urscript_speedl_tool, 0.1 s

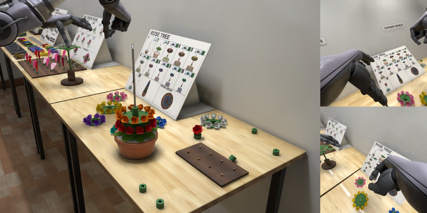R -178 170 1050, -33 93 19, 57 4 82, 1, tips 15 36 124, 21 58 125, 5 45 68, -11 40 62, -27 39 55. L -343 211 1255, 64 75 -16, -74 56 -36, 96, tips 15 12 123, 26 -105 124, 5 -106 125, -16 -106 122, -40 -102 103. Base. Camera 468, 0 39 92, 100 0 0

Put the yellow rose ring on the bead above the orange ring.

speedl(in_tool([-0.045, 0.007, 0.179, -0.02, 0.00, 0.04]), a=5) # right
rq_move(213) # right
set_thumb([0.000, 0.000, 0.000]) # right
set_index([0.000, 0.000, 0.000]) # right
set_middle([0.000, 0.000, 0.000]) # right
set_ring([0.002, -0.007, 0.015]) # right
set_little([0.000, 0.000, 0.000]) # right
speedl(in_tool([0.000, 0.000, 0.000, 0.00, 0.00, 0.00]), a=5) # left
rq_move(0) # left
set_thumb([0.000, 0.000, 0.000]) # left
set_index([0.000, 0.000, 0.000]) # left
set_middle([0.000, 0.000, 0.000]) # left
set_ring([0.000, 0.000, 0.000]) # left
set_little([0.000, 0.000, 0.000]) # left
set_base([0.000, 0.000, 0.00])
